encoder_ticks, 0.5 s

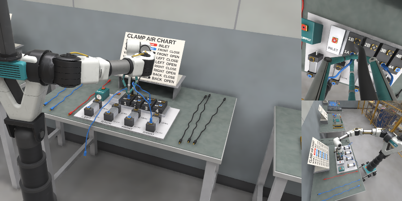R joints 77 40 -80 56 -96 87 -54, 653 -288 953, -5 5 -100, -36 -93 -3, 1, tips 0 -7 200, 4 -1 199, -7 5 200. Torso joints 457. Base. Camera -934 -678 1803, 86 14 -48, 18 -98 5
2923,2503,1133,2682,959,3033,1434,1,0,-7,200,4,-1,199,-7,5,200,457,0,0,2048

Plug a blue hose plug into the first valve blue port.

2924,2504,1133,2684,959,3035,1435,53,0,24,186,-32,-18,178,33,-18,177,458,0,0,2048
